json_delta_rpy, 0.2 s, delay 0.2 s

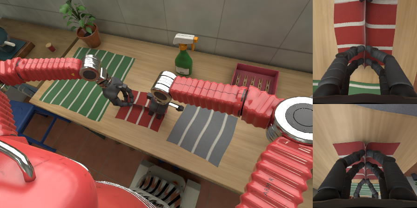R 446 64 29, 1 29 -96, -100 -4 -2, 0, tips 18 -6 148, 18 10 148, -18 8 149, -18 -8 149. L 440 213 29, 2 -29 -96, -100 -3 -1, 0, tips 19 9 148, 18 -8 148, -18 -8 148, -18 8 148. Camera 201 -158 687, 36 32 -88, 40 -90 -16

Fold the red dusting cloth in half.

{"right": {"position": {"x": 2.8, "y": -0.3, "z": 6.6}, "rotation": {"roll": 0.0, "pitch": -0.6, "yaw": 0.1}}, "left": {"position": {"x": 3.3, "y": -0.7, "z": 6.3}, "rotation": {"roll": -0.3, "pitch": -0.7, "yaw": 0.0}}}
